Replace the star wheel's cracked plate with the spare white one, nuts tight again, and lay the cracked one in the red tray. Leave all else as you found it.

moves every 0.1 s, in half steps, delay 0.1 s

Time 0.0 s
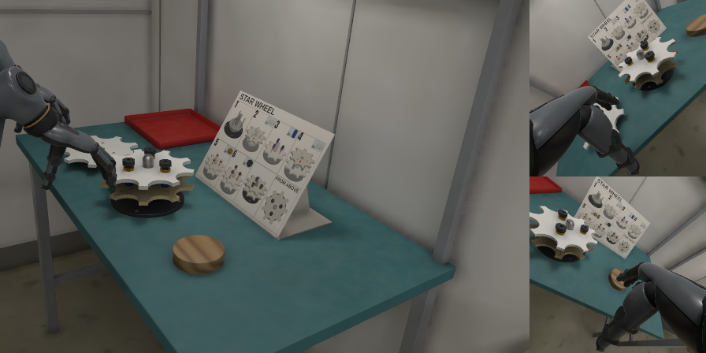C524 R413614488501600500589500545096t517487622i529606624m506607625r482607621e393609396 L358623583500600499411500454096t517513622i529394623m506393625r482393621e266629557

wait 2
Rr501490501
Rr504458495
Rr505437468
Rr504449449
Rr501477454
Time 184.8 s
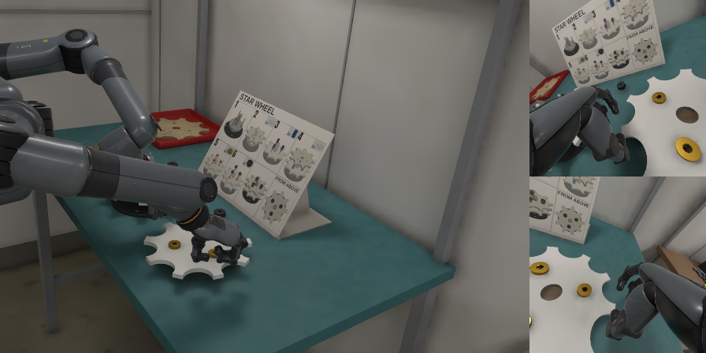C524 R487649478497599517598500521021t517521608i526572609m506544575r487540567e414564401 L453650525515598491452499412021t517480608i526428609m506456574r487460566e389568575

hold
hold
hold
hold
R500516500501500499500 L501514499
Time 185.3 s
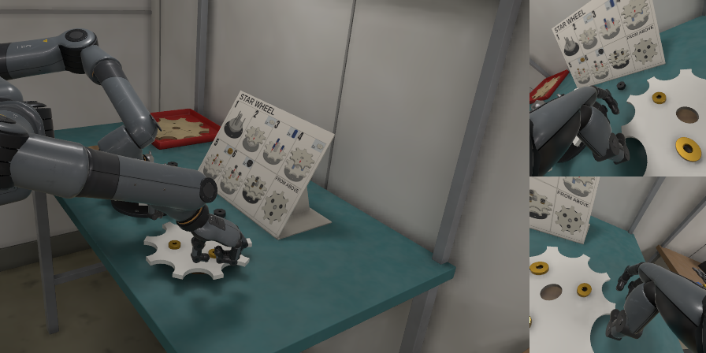C524 R487649478496599517598500521021t517521608i526572609m506544575r487540567e414564401 L453650525515598491452499412021t517480608i526428609m506456574r487460566e388568575

R501532499 L503528497501500499500
R503538497503502500500 L503534497
R501536499 L503532497
R500532500 L500530500
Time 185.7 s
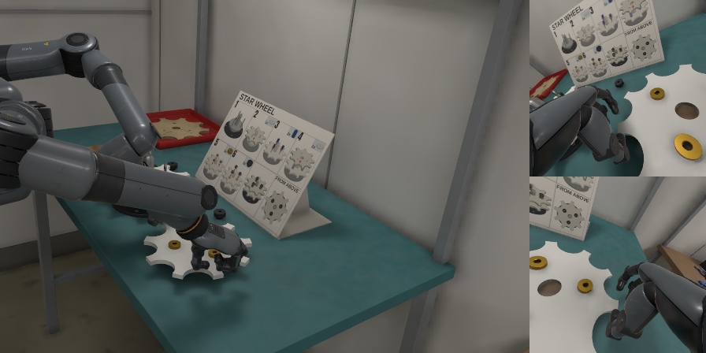C524 R487653477497598518598499521021t517521608i526572609m506544575r487540567e417564402 L453654524516598492452500412021t517480608i526428609m506456574r487460566e390571573

R499526499 L499524501
R499514499 L500514500
hold
hold
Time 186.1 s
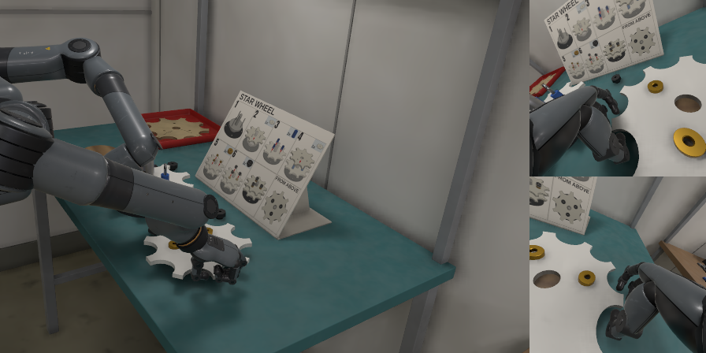C524 R487660477497598518598499520021t517521608i526572609m506544575r487540567e421564403 L453660524516598492452500412021t517480608i526428609m506456574r487460566e390573572

hold
Rt500505500i500495500 Lt500495499i499505500
Rt500511500i499489500 Lt500490499i499511500
Rt500511500i499488500 Lt500490500i499512500
R500500500t500508500i499489500 Lt500492500i499511500
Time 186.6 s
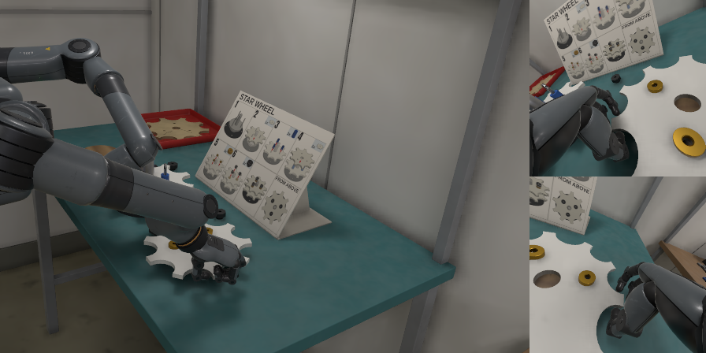C524 R487660477497598518598499520017t517523608i526570609m506544575r487540567e421564403 L453660524516598492452500412017t517477608i526431609m506456574r487460566e390573572

Rt500494500i500500499 Lt500505500i500500499
Rt501502497i500493495m500500498r500500498 Lt501498497i499507495m500500499r500500499
Rt502512493i499486490m500500497r500500497 Lt502488494i499514491m500500497r500500497
Rt503520491i499482489m500500497 L499500499t503480491i498518488
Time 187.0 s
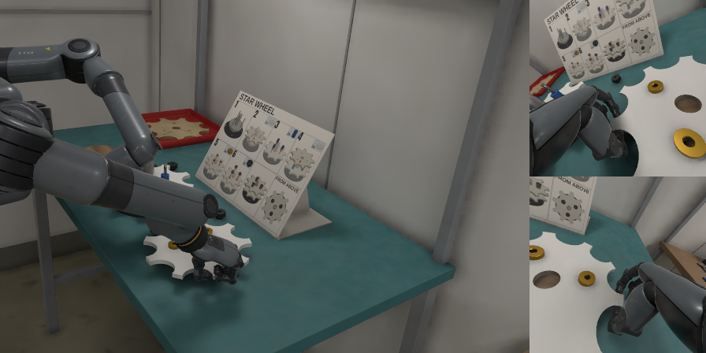C524 R487660477497598518598499520010t517526608i525562608m506544575r487540566e421564404 L453660524516598492452500412010t517474607i525439608m506456574r487460566e390573572

R499498501501500499500t503518492m500500497r500500497 L499498499501500499500t503482492i498517489m500500497r500500497
R499496501501498496500t503521491i498480489m500500497r500500497 L499496499503502497500t504479491i498521488m500500497r500500497
R499488501501498496500m500500497r500500497 L500490500503502497500t504480491m500500497r500500497
R500478503i498479488m500500497r500500497e492488500 L501478501m500500497r500500497
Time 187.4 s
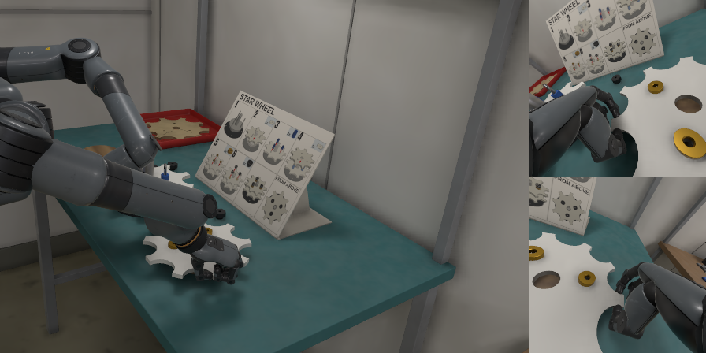C524 R488660477499598519598498520007t517529607i525561608m506544570r487540562e420565403 L453660524517598493452502412007t516471607i525439609m506456570r487460562e391573572

R506462509i498479486m500500497r500500497 L506460506i499521486m500500497r500500497
R513444516 L513442513
R517428523m500500497r500501498 L515426521i498522484m500500497r500499498
R514418531 L514418528500500500500
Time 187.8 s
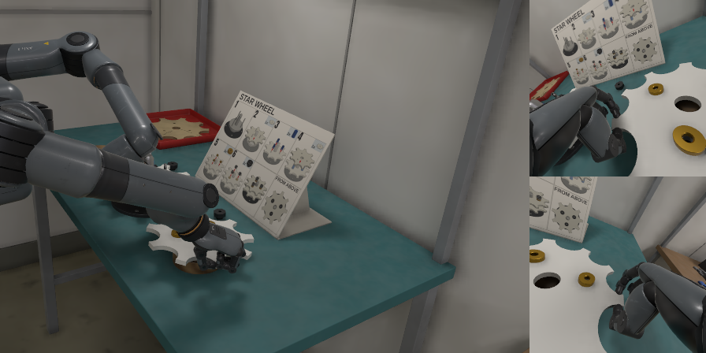C524 R489654478499598519598497520006t517530606i525561610m506544567r487540559e418562403 L454654525517598494452503412006t517470606i525439610m506456567r487460559e389568573

R507418544501496499500e499506499 L504418538500498500500
R494426559503492500500m500501498r500501499 L484426549500496500500t503482492m500499498r500499499
R478440572501490501500 L464440558500492500500
R464460580500488500500 L447460563499490499500
